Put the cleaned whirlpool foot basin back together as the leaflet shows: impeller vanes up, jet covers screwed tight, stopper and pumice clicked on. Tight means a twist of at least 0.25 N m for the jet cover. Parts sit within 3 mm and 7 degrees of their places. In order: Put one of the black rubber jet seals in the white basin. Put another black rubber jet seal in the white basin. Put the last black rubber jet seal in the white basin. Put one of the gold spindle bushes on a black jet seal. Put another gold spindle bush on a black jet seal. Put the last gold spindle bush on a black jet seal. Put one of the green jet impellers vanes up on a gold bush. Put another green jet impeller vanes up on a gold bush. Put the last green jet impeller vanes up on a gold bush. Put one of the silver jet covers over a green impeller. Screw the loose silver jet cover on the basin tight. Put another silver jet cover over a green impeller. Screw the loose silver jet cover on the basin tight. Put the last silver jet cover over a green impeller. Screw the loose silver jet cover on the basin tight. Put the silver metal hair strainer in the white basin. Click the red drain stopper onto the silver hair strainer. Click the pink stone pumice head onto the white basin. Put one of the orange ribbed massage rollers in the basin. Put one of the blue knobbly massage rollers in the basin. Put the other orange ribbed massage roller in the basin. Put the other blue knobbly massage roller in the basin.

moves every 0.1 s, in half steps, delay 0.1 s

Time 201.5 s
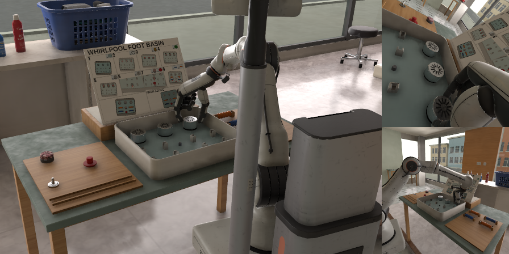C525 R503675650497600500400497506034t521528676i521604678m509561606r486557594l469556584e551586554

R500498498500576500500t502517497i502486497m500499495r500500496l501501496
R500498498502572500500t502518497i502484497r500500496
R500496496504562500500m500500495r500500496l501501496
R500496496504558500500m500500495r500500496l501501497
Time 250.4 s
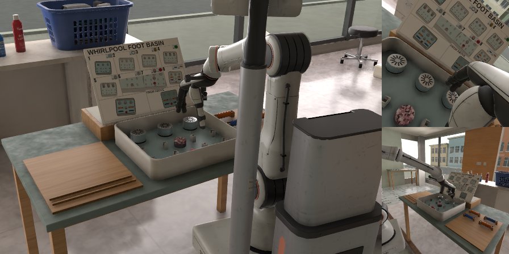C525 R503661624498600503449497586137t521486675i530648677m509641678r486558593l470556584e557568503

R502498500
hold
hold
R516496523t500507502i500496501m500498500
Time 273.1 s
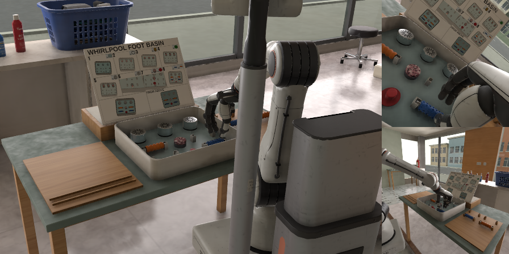C525 R529668612498600503447496585033t521540677i534594678m509594677r486560581l468559574e559570487

R559468574m500501500r500497509l501497508
R564484578m500501500l502496505
R564492580r500499507l501498504
R564498582r500500503l501500502
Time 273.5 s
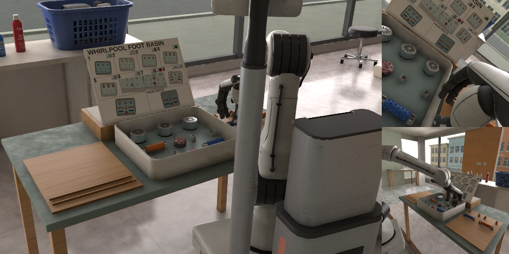C525 R542662628497600502446497584038t521537677i534596678m509596678r486557591l470556582e557568501

R562500582t501498500i500501500m500501500r500500502l500500502
R562502580r500500501
R564502582
R564504582l501500501
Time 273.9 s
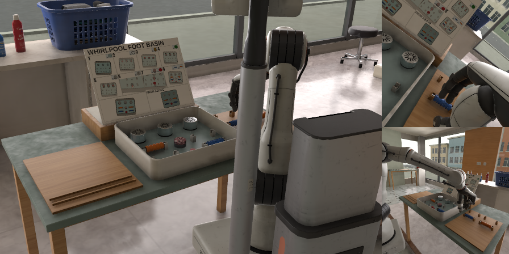C525 R557662649497600501446497584040t521535677i534597678m509597678r486557594l469555584e562572525

R564506582
R562510580
R562512578
R560518578
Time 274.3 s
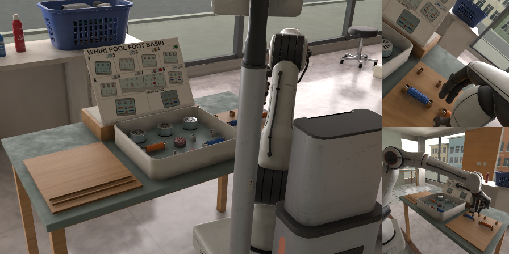C525 R571665667497600501446498584040t522536677i534597678m509597678r486557594l470555585e569580543

R557526572
R542536553
R524540530504502500500
R507528512
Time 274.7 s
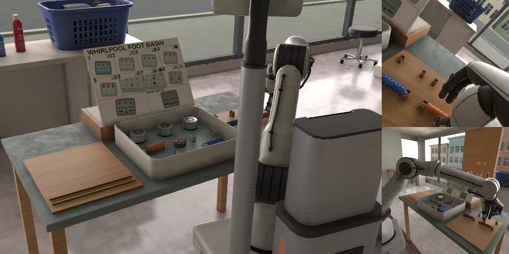C525 R580671679497600501446498584040t522536677i534597678m509597678r486557594l470555585e574588555

R500516502
hold
hold
hold
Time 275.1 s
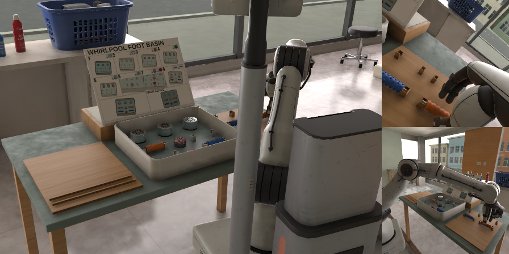C525 R581675680497600502447496585040t522536677i534597678m509597678r486557594l470555585e574589556

hold
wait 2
R498498496
hold
R498496496
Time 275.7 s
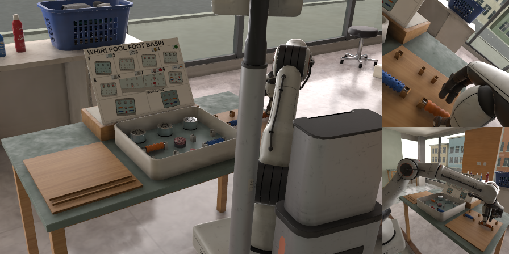C525 R581675680497600503447496585040t522536677i534597678m509597678r486557594l470555585e574589556

hold
hold
hold
R500514500
R500530500
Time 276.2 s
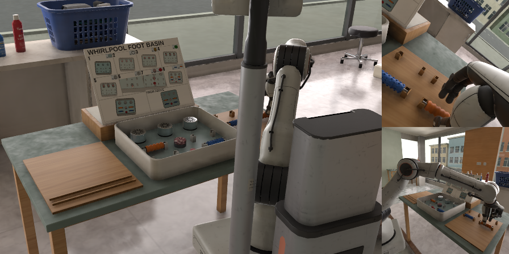C525 R581675680498600503447496585040t522536677i534597678m509597678r486557594l470555585e574589556

R500532500
R500520498
R500510496
R500504498t500503500i500498500m500498500
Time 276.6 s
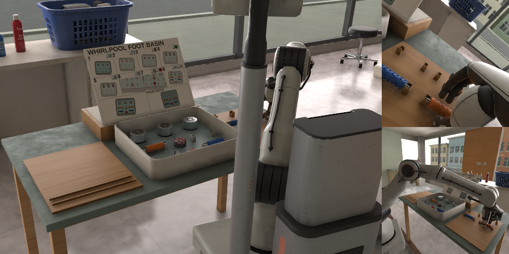C525 R581681680497600502447497585040t522536677i534597678m509597678r486557594l470555585e575590557

Rt500509500i500492500m500492500
R500500498t500512500i500489500m500489500
Rt500511500i500488500m500488500
Rt500502500i499499500m500499500
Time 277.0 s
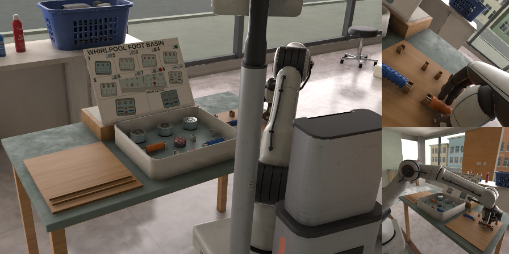C525 R581682680497600503447496585025t522544677i534590678m509589678r486557594l470555585e575590558

Rt500506497i499499498m499499498r500500497l500501497
Rt501511496i499497498m499497497r500500496l501500496
R500492498r500500496l501501496
R498484498t501510497i499494498m500494498r500500496l501501496
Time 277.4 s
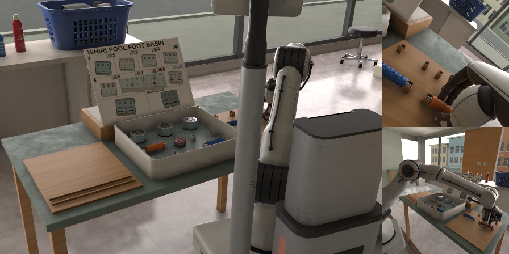C525 R581682680497600503447496585022t522546676i534589678m509589677r486557591l470556581e575590557

R500476498i499494498r500500496
R500472498r500501496l500501497
R500466498i499495499r500501496l500501497
R498466498
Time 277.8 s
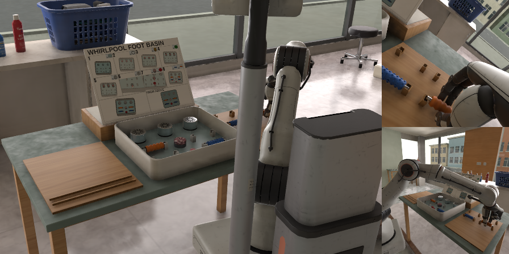C525 R581677680497600503447496585021t522545676i534588677m509588677r486558586l470557577e574589556

R500478498r500501496l500501497
hold
hold
Rr499502498l500501498
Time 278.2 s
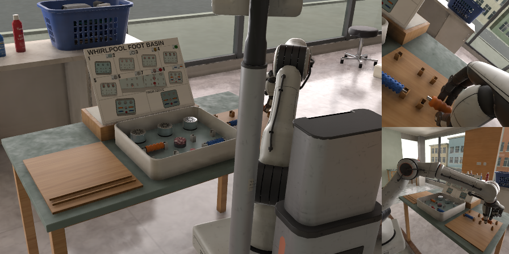C525 R581674680498600503447496585021t522546676i533588678m509588677r486558582l469559574e574589556

R498492496
R489470489
R474446478
R453442459
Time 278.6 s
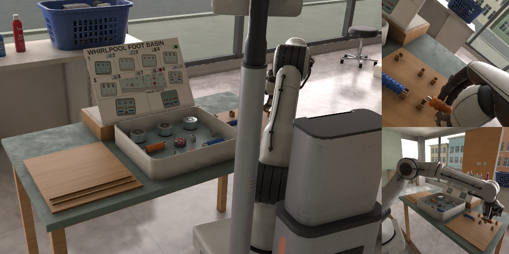C525 R579670678497600503447496585021t522546676i533588678m509588677r486560580l469560572e573586553

R434452442
R421466433
R419474431
R417484430
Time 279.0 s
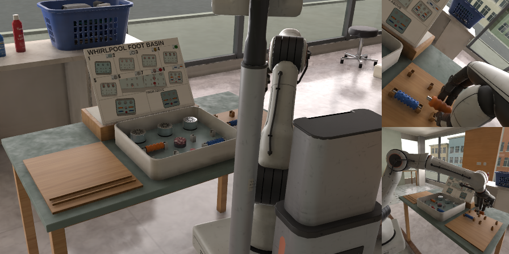C525 R567661668498600504447496585021t522546676i533588678m509588677r486560580l469560572e567578541

R417490430498498500500
R417496430
R417498430
R419502430
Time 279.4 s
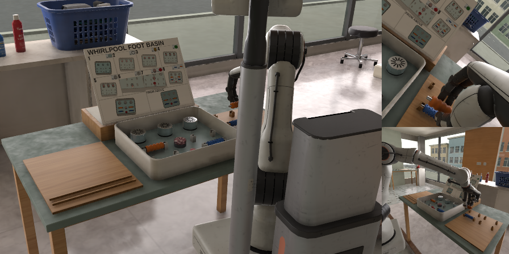C525 R546659651498600503447496585021t522546676i533588678m509588677r486560580l469560572e559571522

R421504429
R421508429
R421514431
R425528435
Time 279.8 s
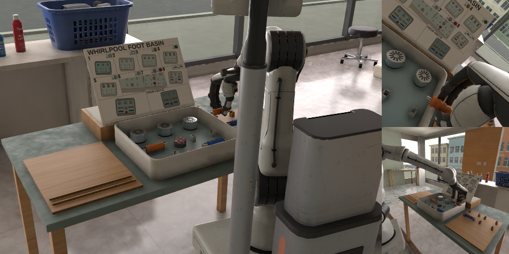C525 R530661637498600503447496585021t522546676i533588678m509588677r486560580l469560572e557569511

R432540441
R453548459
R477548480
R493536492
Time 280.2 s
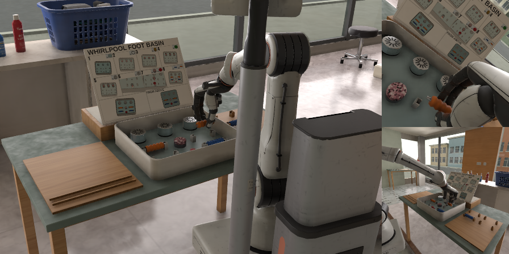C525 R515670625498600503447497585021t522546676i533588678m509588677r486560580l469560572e557568504

R500520498t500510498r500501499
R500508500
R500504500500498500500
hold
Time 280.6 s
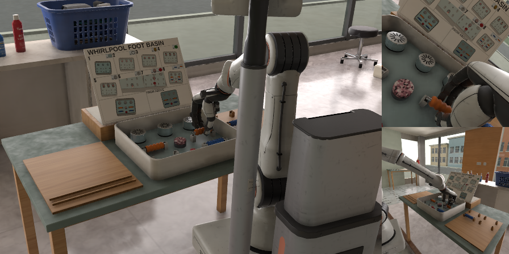C525 R515675624498600503447497585022t521545676i533588678m509588677r486561579l469560572e557569505

hold
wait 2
R502500500
hold
R502500500
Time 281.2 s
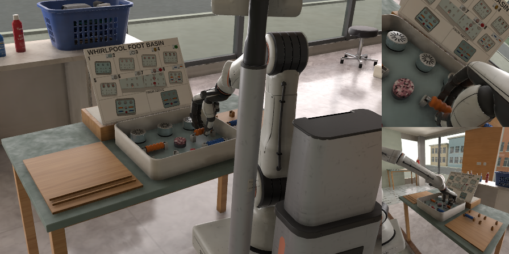C525 R515675624498600503446497584021t521545676i533588678m509588677r486561579l469560572e557569506

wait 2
R502504500
R500510500
R500512500
R500510500
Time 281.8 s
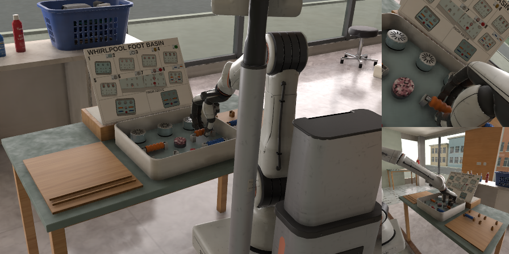C525 R515677625498600503446497584021t521545676i533588678m509588677r486561579l469560572e556569507

R502510498
R502508498
hold
R500500500
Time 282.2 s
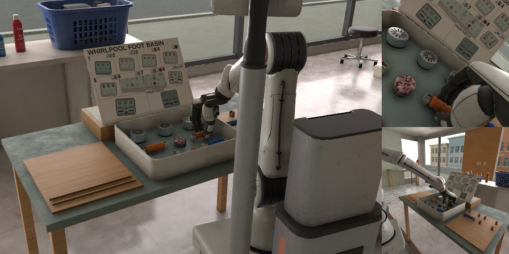C525 R515679625498600503446497584021t521546676i533588678m509588677r486561579l469560572e556569508

R500500500
hold
hold
Rt500505499i500497499m500497499
R502496498t501500500i500499500m500499500
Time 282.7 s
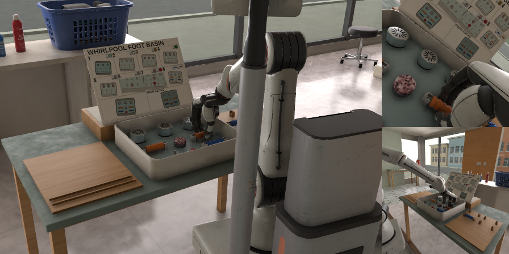C525 R515679625498600503446497584022t521545676i533588678m509588677r486561579l469560572e556569508

Rt500499500i500501500m500501500
R502492500t500499500i500502500m500502500
R502476500t500498500i500502500m500502500
R506456504t500497500i500503500m500503500
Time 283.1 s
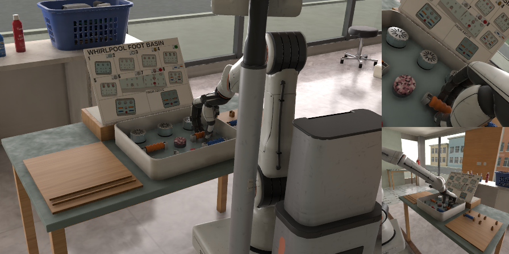C525 R515678625498600503446497584025t521543677i534590678m509590678r486561579l469560572e556569507

R519438515t500494500i500505500m500505500r500498505l501498505
R532430530m500505500l500498505
R549446547i500503500r500496506l501497508
R564470562500502500500r500498507l500499505
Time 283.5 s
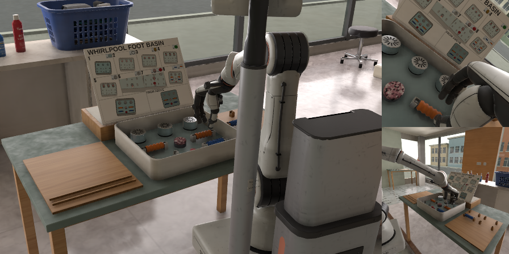C525 R520664630498600503446496584036t521538677i534595678m509595678r486559584l469557576e557569507

R571488567t500499500r500499506l500501504
R571498567t500498500i500501500m500501500r500501505l501500502
R571508569r500500503l501500502
R571514569i500501500r500500503
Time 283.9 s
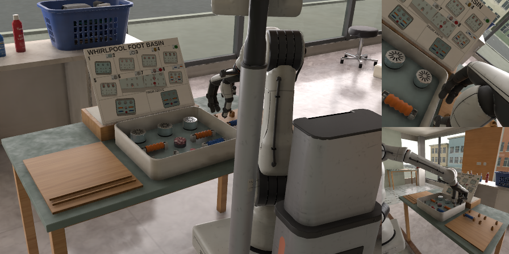C525 R533662642497600503447496584038t521537677i534596678m509596678r486557591l469557582e557570517

R567522565l500499502
R562532558
R543542539
R521542519502502500500
